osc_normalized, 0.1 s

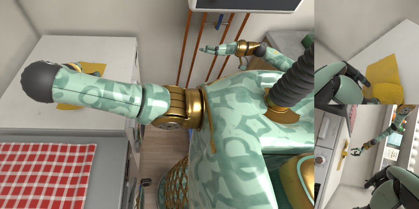R 469 8 994, 64 64 -42, -51 77 38, 28, tips 13 11 104, 13 68 106, 5 37 62. L 348 514 930, 18 2 -98, -88 -43 -17, 15, tips 13 -20 105, 13 -59 106, 5 -36 62. Camera -115 217 1439, 56 -1 -83, 1 -100 2

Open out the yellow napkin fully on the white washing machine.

[0.000, 0.000, 0.000, 0.000, 0.000, 0.000, 0.29, 0.000, 0.000, 0.000, 0.000, 0.000, 0.000, 0.000, 0.000, 0.000, 0.021, -0.001, -0.001, -0.036, 0.060, 0.055, 0.64, 0.000, 0.000, 0.000, 0.000, 0.000, 0.000, 0.000, 0.000, 0.000]
